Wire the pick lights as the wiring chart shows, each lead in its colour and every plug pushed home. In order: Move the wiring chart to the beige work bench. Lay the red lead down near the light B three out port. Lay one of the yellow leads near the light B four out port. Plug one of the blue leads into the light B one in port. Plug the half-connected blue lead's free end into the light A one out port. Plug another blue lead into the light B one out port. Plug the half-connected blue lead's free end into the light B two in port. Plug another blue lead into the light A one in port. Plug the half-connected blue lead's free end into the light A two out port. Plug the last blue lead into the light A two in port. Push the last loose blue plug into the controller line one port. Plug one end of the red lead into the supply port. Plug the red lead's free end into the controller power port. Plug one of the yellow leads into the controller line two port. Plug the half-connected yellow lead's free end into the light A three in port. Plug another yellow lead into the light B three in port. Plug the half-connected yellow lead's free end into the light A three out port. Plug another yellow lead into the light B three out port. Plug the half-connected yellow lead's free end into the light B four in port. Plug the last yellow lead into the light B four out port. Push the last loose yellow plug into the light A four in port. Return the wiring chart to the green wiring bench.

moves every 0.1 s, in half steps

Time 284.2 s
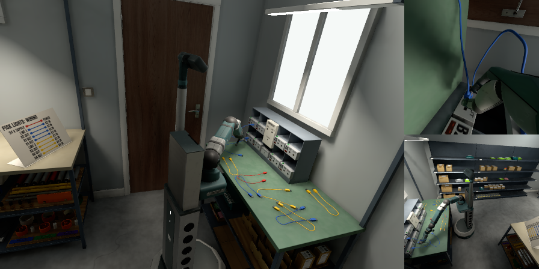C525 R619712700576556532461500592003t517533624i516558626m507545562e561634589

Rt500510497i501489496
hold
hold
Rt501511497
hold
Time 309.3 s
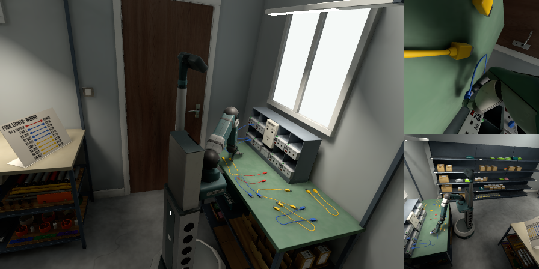C525 R604723658583545534454517587004t515533624i516559626m506545563e557613579

R500444500
R497446501
R497462501
R500480500
R500492500
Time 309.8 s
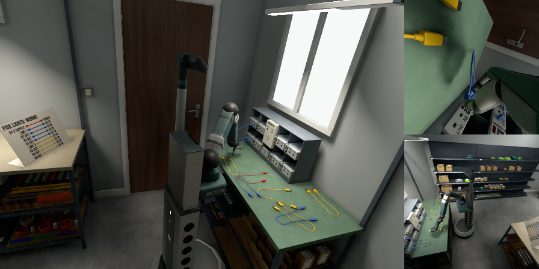C525 R603712659582545535454517587004t515533624i516559626m506545563e554605574

hold
hold
hold
R528492512509508505500
R553486524515514509500
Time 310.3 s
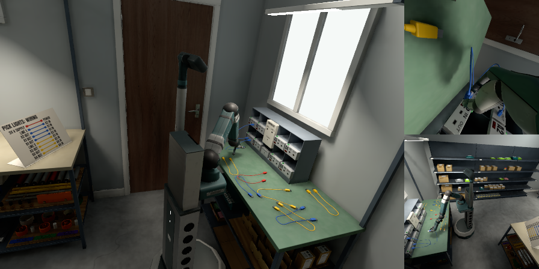C525 R607710660583545533457512590004t515533624i516559626m506545563e555605574

R560488531517516510500
R558490535517514510500i502488496
R551498540514510508500t501514496i502486495
R543506542510506503500t502516495i503484494
R533514543t502518494i503482493
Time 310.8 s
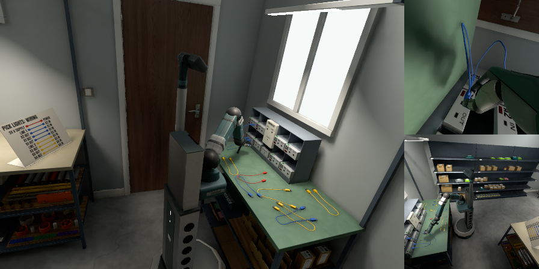C525 R622710671583547530466499594003t515533624i516559626m506545563e561613578

R524516542t502520493i503480492
R518514536500500500500t503522492i504479491
R513512529
R506508517
R502504508i500479491
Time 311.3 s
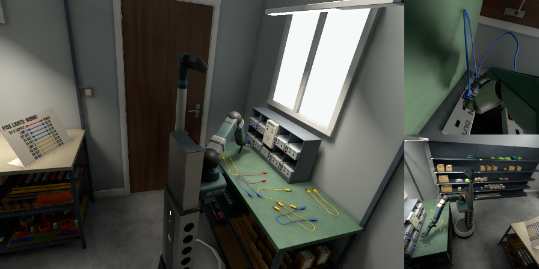C525 R626713678583548530466499594002t513534624i521558626m506545563e564622582

hold
Rt506521492
hold
hold
R512500507514506504500
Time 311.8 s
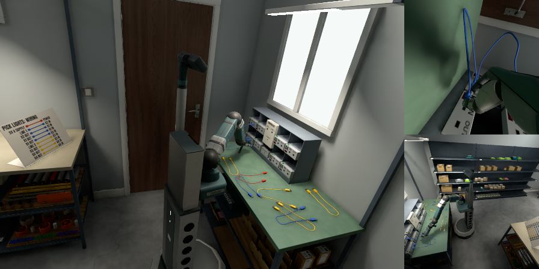C525 R626713679583547531466497594003t515534624i516558625m506545563e564622582

R527500514525510508500
R530502513527510509500
R525500513526508506500
R516500507519506504500
R510500503510502503500
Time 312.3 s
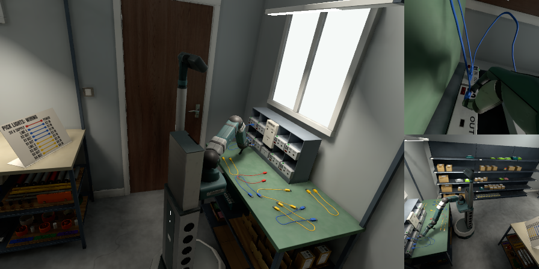C525 R632713682582546534475475593003t515534624i516558625m506545563e567629584

R502498501504500500500
R500500500
hold
hold
R501498498481496496500
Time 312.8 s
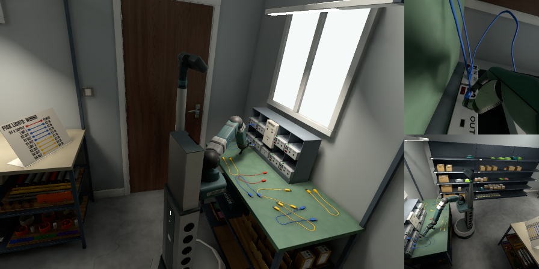C525 R633713682582546534474476594003t515534624i516558625m506545563e568630584

R501498498466494494500
R500498500473494495500
R500500500483496497500
hold
hold
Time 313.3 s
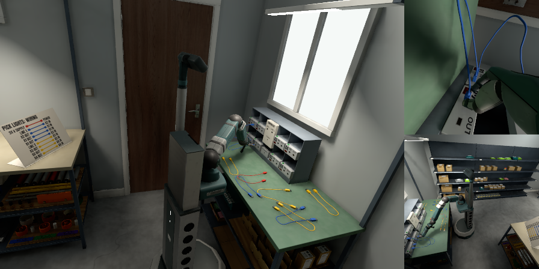C525 R633713682583548529470494595003t515534624i516558625m506545563e567627583

hold
Rt505522492i503480492
hold
hold
R503500502
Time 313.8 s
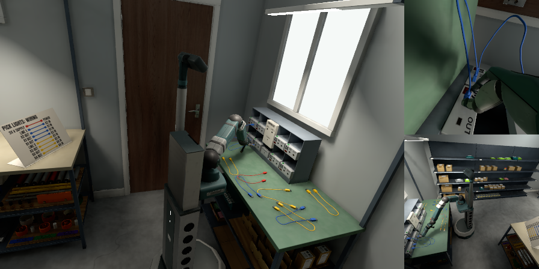C525 R633713682583548529470494595003t517534625i516558626m506545563e567627583

R504500505
R504500505
R503500502
R503500502
R503500502t501522492
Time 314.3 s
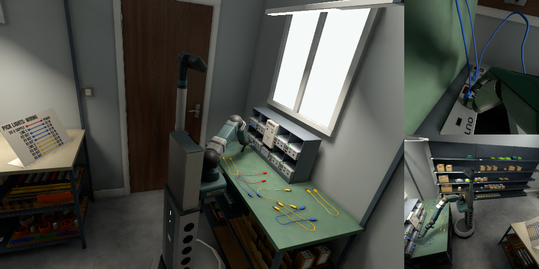C525 R634713683583548529470494595003t518534625i516558626m506545563e567628583

R503500499
hold
R503496499
R502496504
R501500505
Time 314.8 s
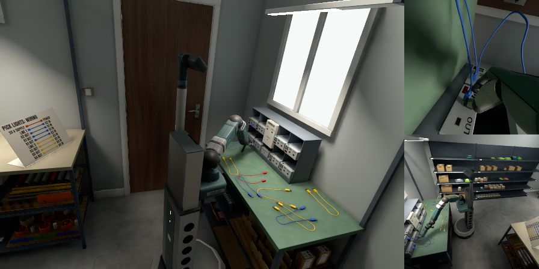C525 R634713683583548529470494595003t518534624i516559626m506545563e567628583

R501504505
R502506504
R504504500
R505502496t500521492i504479491
R507498497
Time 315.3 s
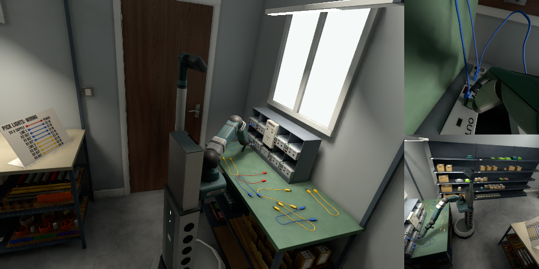C525 R634713683583548529470494595003t516534624i517559626m506545563e567629584

R506498501
R505498503
R506500501500500500500
hold
hold
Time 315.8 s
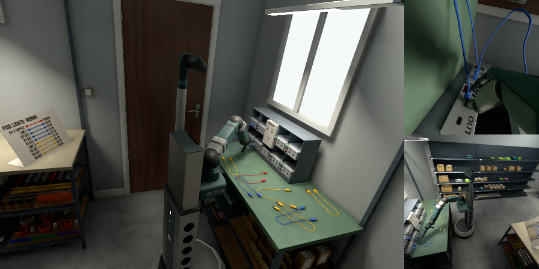C525 R635713683583548529471494595003t515534624i518559626m506545563e568629584

hold
R505500503t504531486i504470485
Rt505537481i506464479
R508498502t505538480i506463478
R508494502
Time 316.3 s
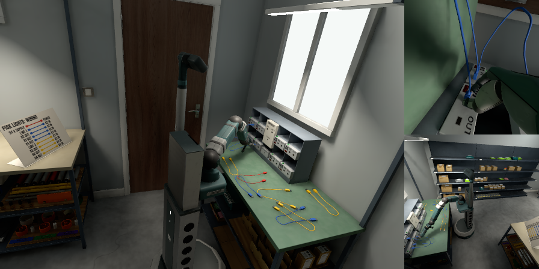C525 R636713684583548528471494595002t516535624i516558625m506545563e568629584

R510496499500502500500
R513500498
R513502498
R513504501
R514506504
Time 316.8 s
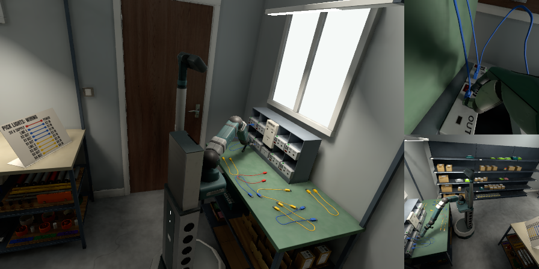C525 R636713684583548528471494596002t516535624i517559626m506545563e568630584

R514504508
R513502510
R514500511
R517498510
R518498506
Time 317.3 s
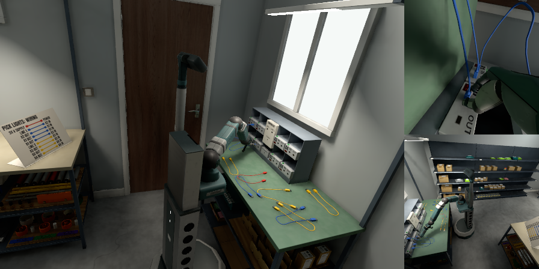C525 R637713684583549528471495596002t516534624i517558625m506545563e568631584

R519500507502502501500
R521502508
R521502508
hold
hold
hold
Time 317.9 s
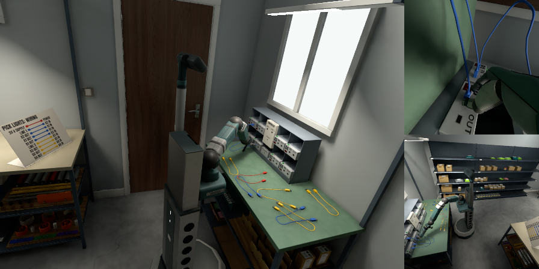C525 R638713684583549527472494596002t516534624i517557625m506545563e569631584

R510502503501500498500
R501502498
R499502497
R498500496500500500500
R498500496
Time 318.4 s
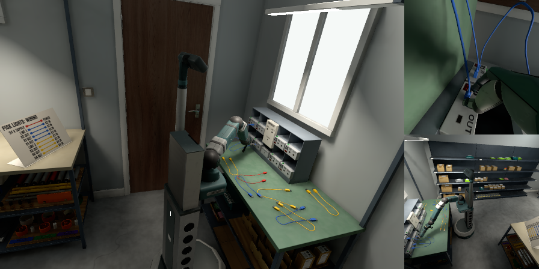C525 R637713684583549528471494596002t515534624i516558625m506545563e568630584

R498500496
R497500498
R497500498500500500500
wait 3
R499500497t504530487i505471486
Rt501511497i501490497
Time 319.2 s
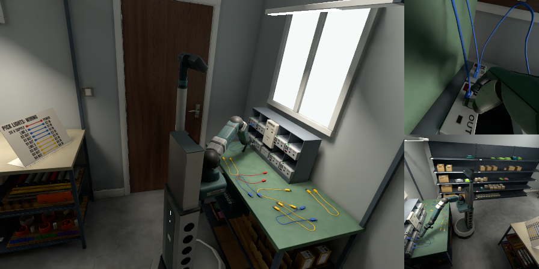C525 R637713684583549528471494596002t515534624i516558625m506545563e568630584

R499500497t500499500i500501500
R499500497t500497500i500503500
Rt500495499i500504499
Rt501492499i500508499m500500502
Rt500494500i499508500m500499507
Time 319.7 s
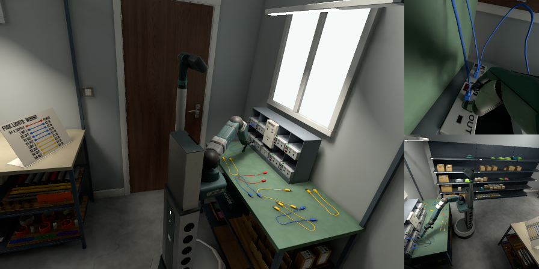C525 R637713684583549528471494596009t515530624i516562625m506545563e568630584

Ri499504500m500499505
Rt500500501m500500506
R495494497i500499500m500500502
R489488496m500500502
R477480491500498500500m500500502
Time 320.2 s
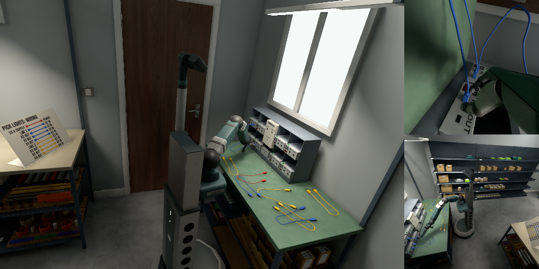C525 R636712683583549528471494596015t515526625i515568625m506544570e568628583

R468472488500496500500
R463464485500496500500m500500502
R463462485500496500500m500500502
R472472488m500500502
R485484494500498500500
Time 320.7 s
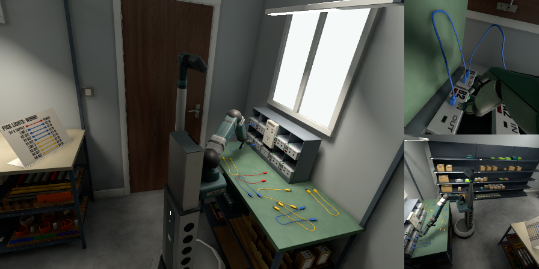C525 R627703680582548531468494595015t515526625i515568625m506543573e563617580

R494494499
hold
hold
hold
R490492482t500496500i500504500
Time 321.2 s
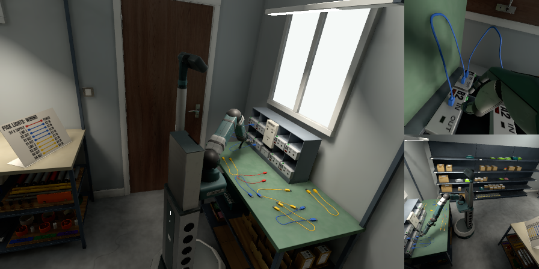C525 R626703679582548531468494594015t515526625i515568625m506543574e562616579

R480484463
R469474447
R464472435
R464470432
R465470430
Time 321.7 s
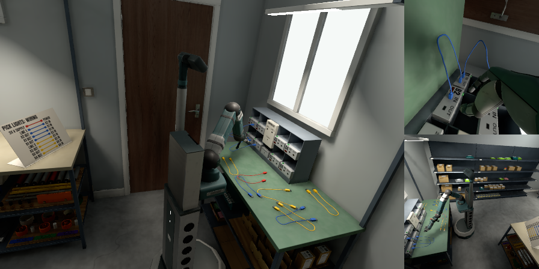C525 R617696665582548532467494594021t515522625i515572625m506543574e557603571

R465472430
R466472431
R466472431
R466472431
R474478442
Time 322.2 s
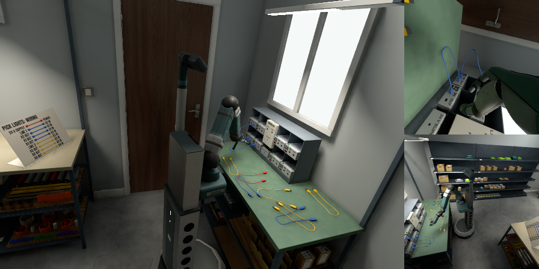C525 R606688645582548532467494594021t515522625i515572625m506543574e550591557

R482484459
R491492476
R497496489
R500498496
hold
hold
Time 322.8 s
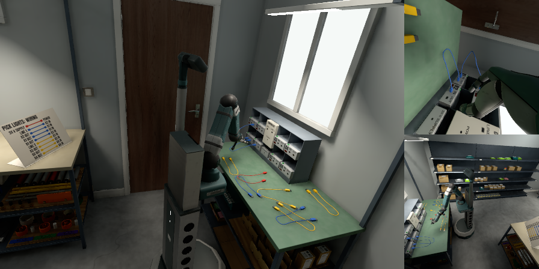C525 R604686640582548531468494594021t515522625i515572625m506543574e547587553

hold
E508501
E531504
E563508
E595511
E618514
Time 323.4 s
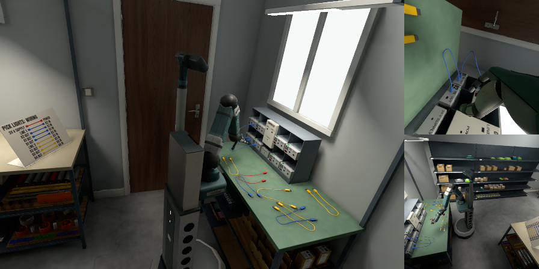C525 R604686640582548531468494594021t515522625i515572625m506543574e547587553

E627515
E620514
E597511
E563507
hold
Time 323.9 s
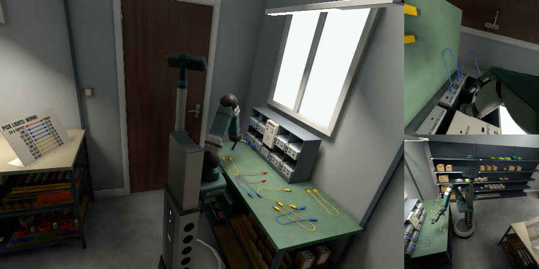C525 R604686640582548531468494594021t515522625i515572625m506543574e547587553

hold
hold
hold
hold
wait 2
B494500500
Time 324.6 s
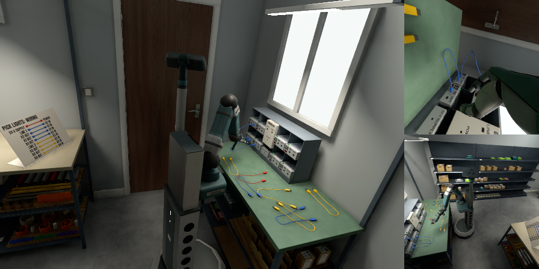C525 R604686640582548531468494594021t515522625i515572625m506543574e547587553

B482500500
B474500500
B477500500
hold
B499500497
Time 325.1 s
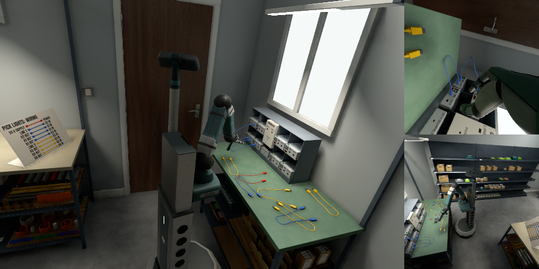C525 R595686636582548531468494594021t515522625i515572625m506543574e539587548

B501500491
B500500483
B500500477
R502500500 B500500471
B500500465
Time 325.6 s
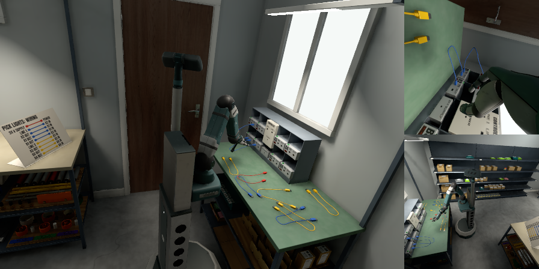C525 R606686629584548524475494597021t515522625i515572625m506543574e542587546

B500500460
B500500455
R502500499 B500500449
B500500443
B500500439
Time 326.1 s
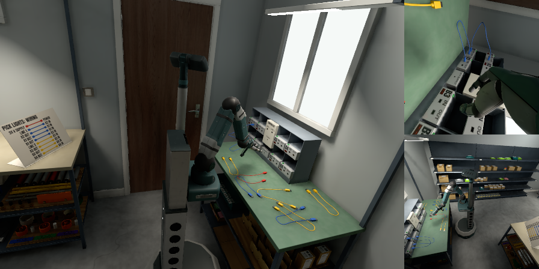C525 R626686610587548510492494600021t515522625i515572625m506543574e549587539

R501500497500500500500 B500500436
B500500432
B500500428
B500500424
B500500421
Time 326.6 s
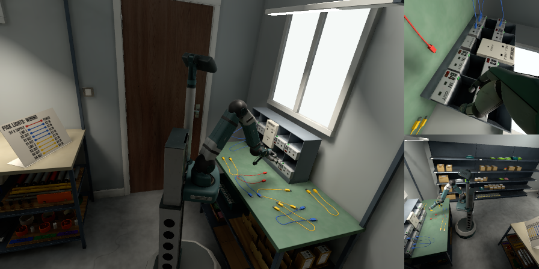C525 R651686570586548484522494597021t515522625i515572625m506543574e556587526

B500500420
B500500418
B500500417
B500500415
B500500415
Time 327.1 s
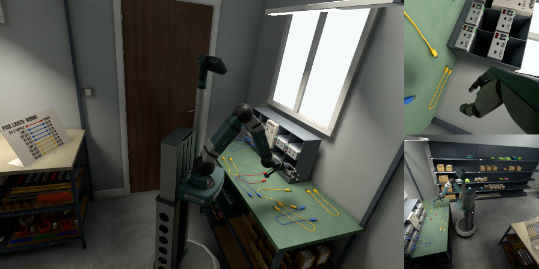C525 R663686526578548460548494587021t515522625i515572625m506543574e560587509

B500500415
B500500416
B500500417
B500500419
B500500420
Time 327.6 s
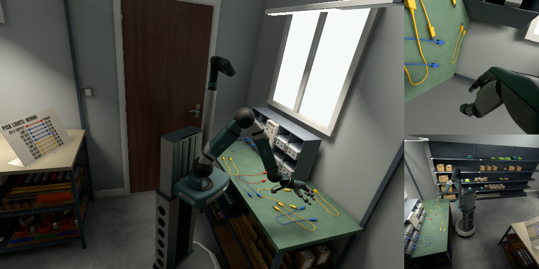C525 R661686471560548436575494566021t515522625i515572625m506543574e558587492

B500500423
B500500426
B500500430
B500500433
B500500437
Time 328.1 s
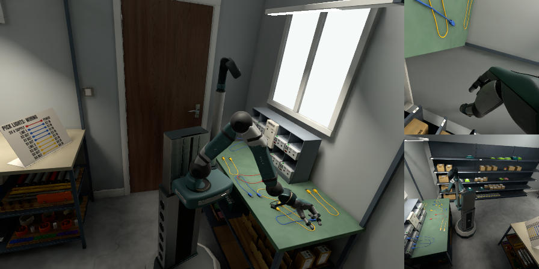C525 R646686430540548422590494543021t515522625i515572625m506543574e553587478

B500500442
B500500447
B500500452
R500500500 B500500457
B500500463
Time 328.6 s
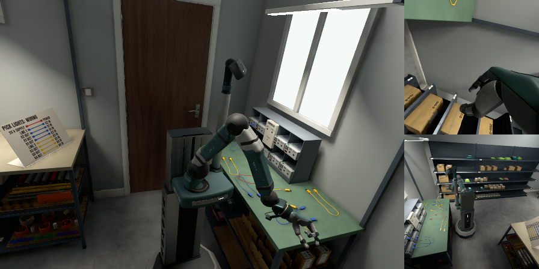C525 R629686406525548416597494525021t515522625i515572625m506543574e546587469

R500498502 B500500469
B500500475
R500500500 B500500481
B500500488
R501500502 B500500494
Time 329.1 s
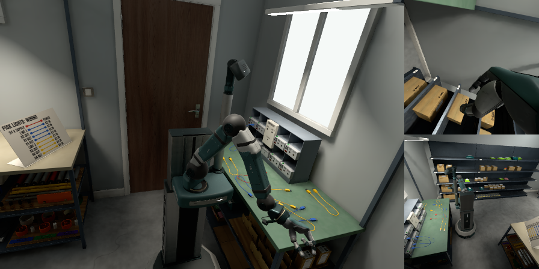C525 R622686397519548415598494518021t515522625i515572625m506543574e543587466

B497500498
B490500500
B480500501
R499498503 B470500501
B461500500
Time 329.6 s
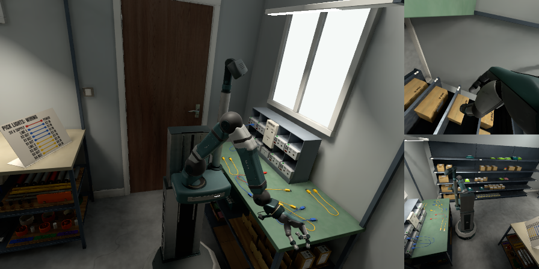C525 R619686404519548415598494518021t515522625i515572625m506543574e540587473

B453500500
B446500500
B440500500
B436500500
B434500499
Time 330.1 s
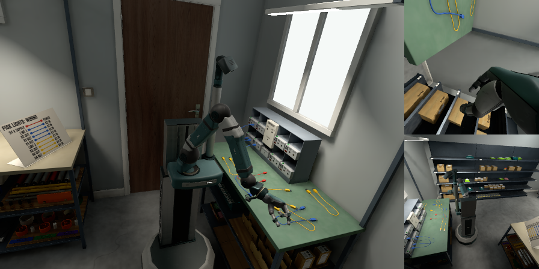C525 R609686436519548415598494518021t515522625i515572625m506543574e531587502

B432500499
B432500500
B435500500
B439500500
B443500500
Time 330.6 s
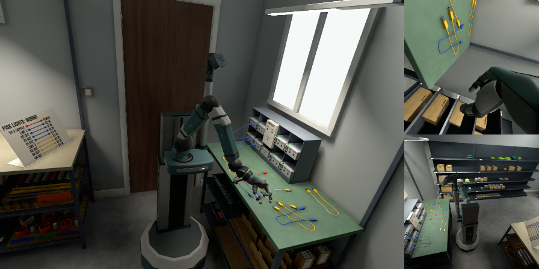C525 R597686470519548414598494518021t515522625i515572625m506543574e520587536

B449500500
B457500499
B465500499
B475500500
B485500500
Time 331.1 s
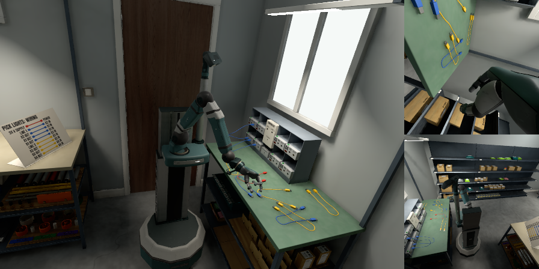C525 R591686489519548414598494518021t515522625i515572625m506543574e513587557

hold
hold
hold
hold
R500500506500498500500
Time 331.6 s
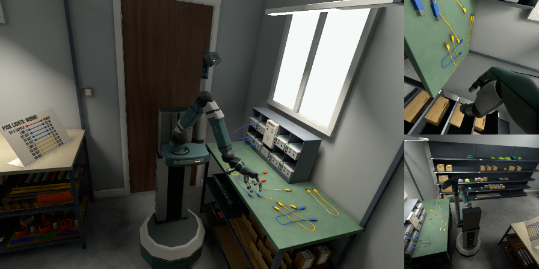C525 R591686489519548414598494518021t515522625i515572625m506543574e513587558

R509510531499492503500
R519520561500486506500
R523524583501482508500
R527526595499478509500
R527530603499476509500
